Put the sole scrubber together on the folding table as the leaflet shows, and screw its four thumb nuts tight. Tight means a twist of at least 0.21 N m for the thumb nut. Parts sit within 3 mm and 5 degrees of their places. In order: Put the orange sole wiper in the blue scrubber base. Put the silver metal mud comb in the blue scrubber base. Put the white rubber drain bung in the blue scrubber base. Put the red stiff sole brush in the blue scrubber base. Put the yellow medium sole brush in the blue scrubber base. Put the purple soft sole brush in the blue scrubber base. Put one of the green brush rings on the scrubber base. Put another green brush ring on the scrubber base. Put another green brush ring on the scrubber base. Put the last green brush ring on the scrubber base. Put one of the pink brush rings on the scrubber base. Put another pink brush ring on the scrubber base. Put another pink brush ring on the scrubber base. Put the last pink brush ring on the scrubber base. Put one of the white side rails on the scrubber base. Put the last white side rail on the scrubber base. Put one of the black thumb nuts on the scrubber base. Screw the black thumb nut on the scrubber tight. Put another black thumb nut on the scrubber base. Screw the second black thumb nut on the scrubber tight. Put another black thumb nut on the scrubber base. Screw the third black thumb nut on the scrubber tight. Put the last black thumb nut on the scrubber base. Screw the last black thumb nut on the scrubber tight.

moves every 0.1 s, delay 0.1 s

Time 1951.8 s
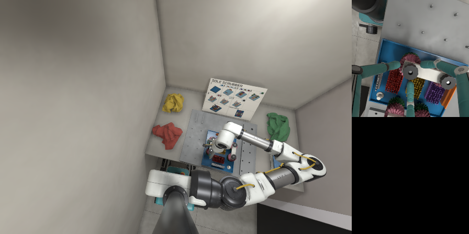C566 R560747296500600501538499593047t500470700i526515700m474515700e641662260

R498499500500427500500
R498499499500427499500
R498499499500438499500
R498499499500460500500
R499499499500481500500
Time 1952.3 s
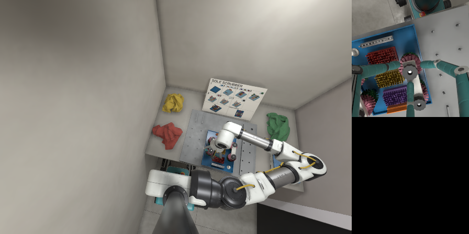C566 R560747295500600500437499578047t500470700i526515700m474515700e641661262

R499499499
hold
hold
Rt500503500i497498500m503498500
Rt500508500i492495500m508495500
